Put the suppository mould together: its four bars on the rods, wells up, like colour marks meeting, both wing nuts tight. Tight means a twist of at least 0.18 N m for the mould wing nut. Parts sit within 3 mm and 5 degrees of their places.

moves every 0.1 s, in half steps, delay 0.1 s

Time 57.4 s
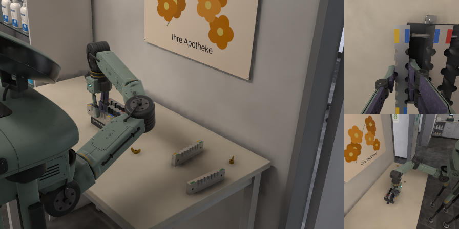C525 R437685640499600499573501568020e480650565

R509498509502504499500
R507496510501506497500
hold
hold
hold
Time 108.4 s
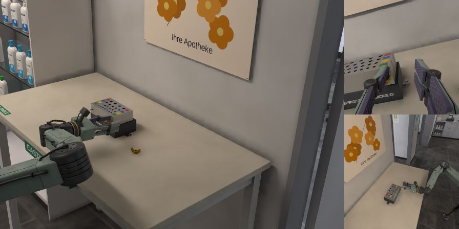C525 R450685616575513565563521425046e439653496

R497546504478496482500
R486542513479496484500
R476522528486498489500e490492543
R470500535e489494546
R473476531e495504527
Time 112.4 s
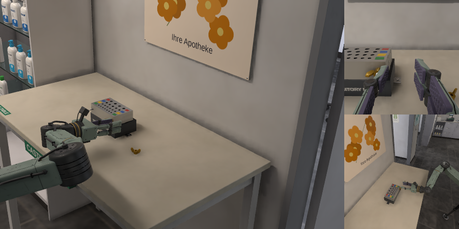C525 R451685615574513566566500425046e439653494

R479538526
R470514535
R469492533501500497500
R477472525504498494500
R490452512507498492500
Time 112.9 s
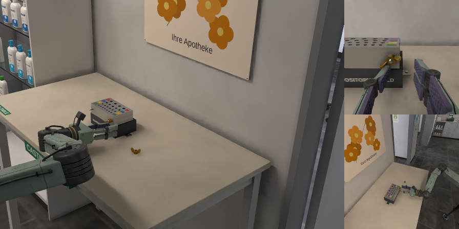C525 R446692621575512565566500425045e439658502

R501450502511500490500e495476498
R500478509512500488500e495496513
R495516522508500489500e497522530
R496528520
R497512508504500498500
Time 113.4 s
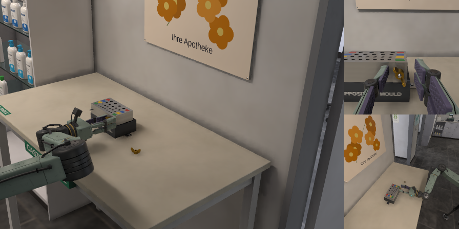C525 R445687624575501566566500425046e438657506

R500500500502500499500
hold
hold
hold
R500500500500500500460
R500500500500500500460
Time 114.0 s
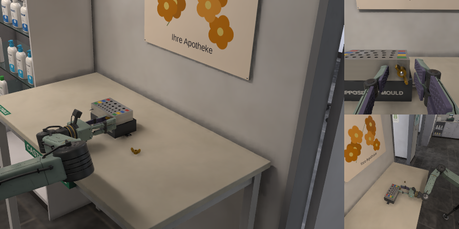C525 R445688625575500566566500425046e438659508

R500500500500500500460
R500500500500500500460
hold
hold
hold
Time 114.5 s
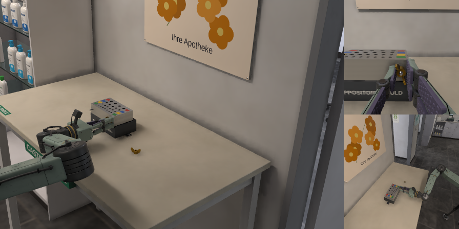C525 R445688625575500566566500425015e438659507

hold
hold
hold
R499500498515500513500
R499500498539500534500
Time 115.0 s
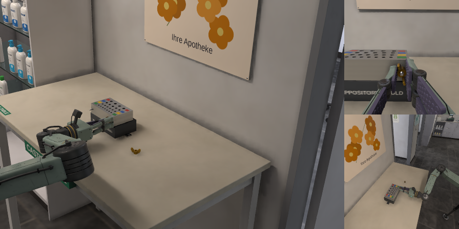C525 R445688625575500566566501425014e438659508

R499502498556500551500
R499502498560500553500
R499502498555500549500e508576489
R497500499548500543500
R497502499544500539500
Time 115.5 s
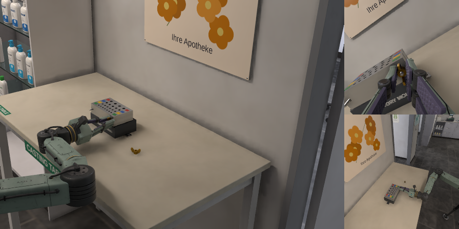C525 R445688625575500566556553437014e440676504

R497502499540500536500
R497502499532500529500
R497502499524500522500
R497502499516500514500
R497502499512500512500
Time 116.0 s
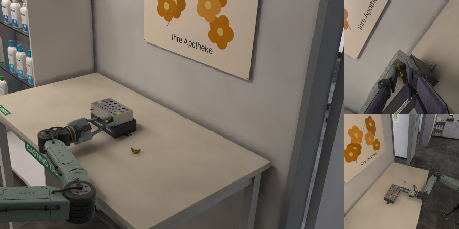C525 R446688625575499566536584459014e440690503

R500500500500500500500
hold
hold
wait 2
R500500500500500500516
hold
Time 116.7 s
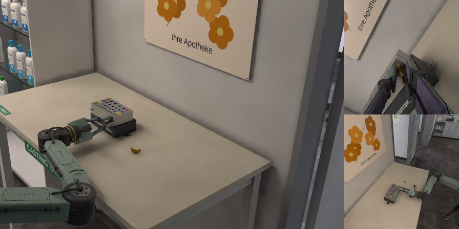C525 R446688625575499566536585460014e440691503

hold
hold
hold
hold
R500500500499500498506
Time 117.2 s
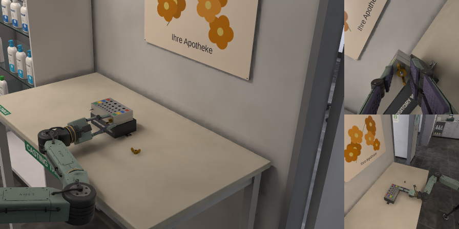C525 R446688625575499566536585460030e440691503

R488500490
R472500476500500500500
R472496460494500510500
R482492451485502519500
R508482445472502534500
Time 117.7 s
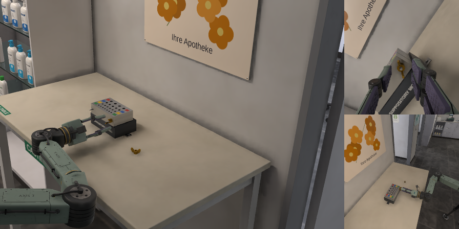C525 R441687619575504566533585458036e440691501

R526474440461502548500e513448458
R540468436454502556500
R541470438451500560500
R550484449449502560500
R559502466449502560500
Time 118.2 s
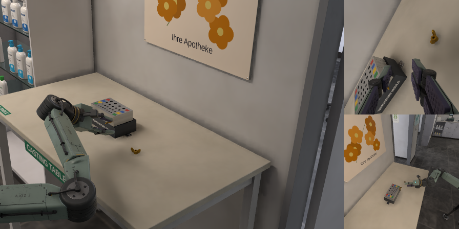C525 R449681603562558553497570429036e443679492

R565516479451502560500
R570518484452502557500e486450563
R568518484455504553500e480432563
R558516487461504544500e474426564
R554514487466504539500e465436570
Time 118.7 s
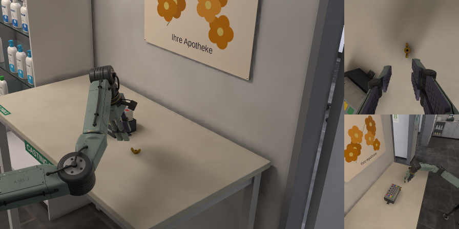C525 R466685598522596519470525408036e440667504

R544510490473502531500
R534508492478502524500
R520506495486502513500
R510504497
hold
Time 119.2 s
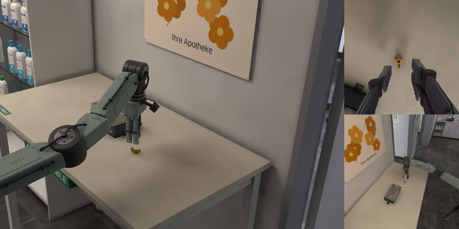C525 R474687596499600500466500406036e431656523

hold
hold
hold
R501518506500496500500
R499536512500492500500
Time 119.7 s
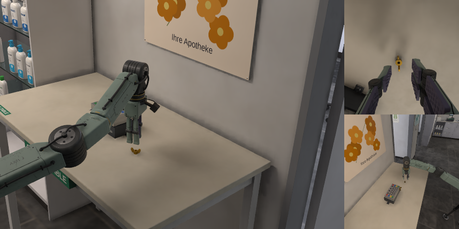C525 R474687596500600500466500406036e431656523

R500554513500492500500
R502556508500494500494
R501546502
R500534500
R500516500
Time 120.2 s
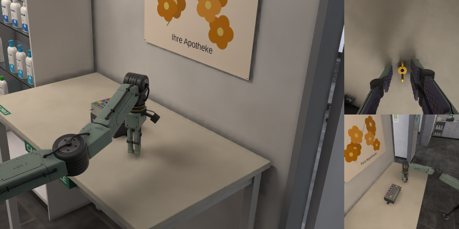C525 R474699598500600500471500404030e433663522

R500506500
hold
R500500500500500500494
hold
hold
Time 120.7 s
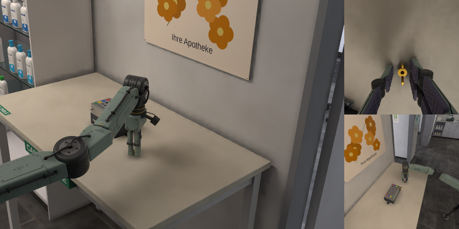C525 R474701598500600500471500404027e433665522

hold
R500500500500500500476
hold
hold
hold
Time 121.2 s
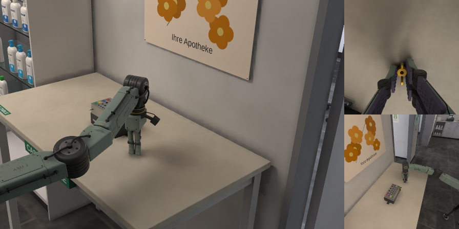C525 R475701598500600500471500404015e433665522

hold
hold
R500492500
R500478500
R500462500
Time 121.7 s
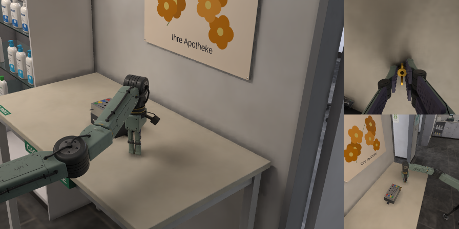C525 R475700598500600500471500404014e433664522

R500450500
R500450500
R497458499e487468511
R499474498
hold
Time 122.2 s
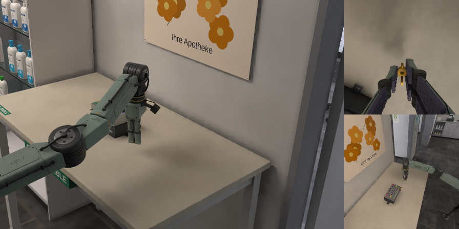C525 R474689598500600500471500404014e430658525

hold
hold
R484490512505492488500
R464480527515482477500
R442470540523474464500
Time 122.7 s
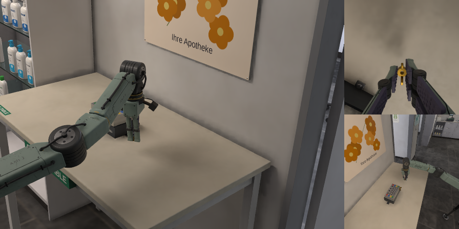C525 R473688599503600501473502404014e431657524

R430464548528468457500
R417458554531462449500e520494441
R414456556531460445500e513490454
R408460558528460439500e506486471
R406470562526462434500e499484489
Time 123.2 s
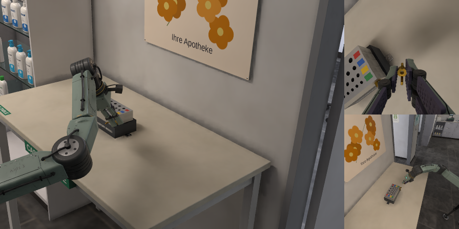C525 R453677613542584533513531406014e437656508

R404492563521468430500e492482511
R405516565519472426500
R406530562515478426500
R406536557513482422500
R407534557511486423500
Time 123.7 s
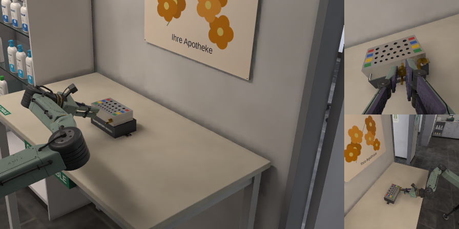C525 R428679629571539559555522419014e434653514

R416536557512488429500
R452532552508492449500
R498528546505496473500
R524518535502498490500
R528510524
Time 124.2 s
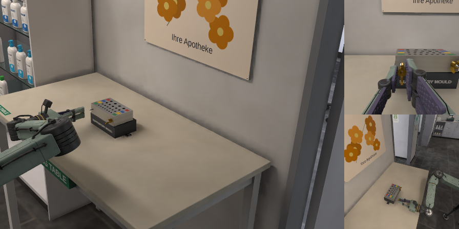C525 R416687642576500565565499424014e423655535

R517502512
hold
hold
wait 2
R504500503
R508500507503500501500
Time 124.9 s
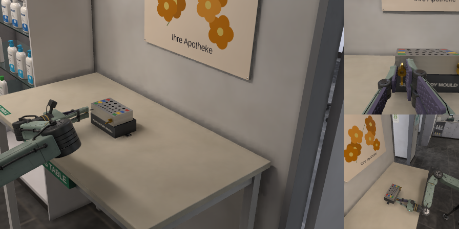C525 R419688644575500566566499425014e423657535

R509502509e498496501
R508502507
R508498507
R508498507
R508500507
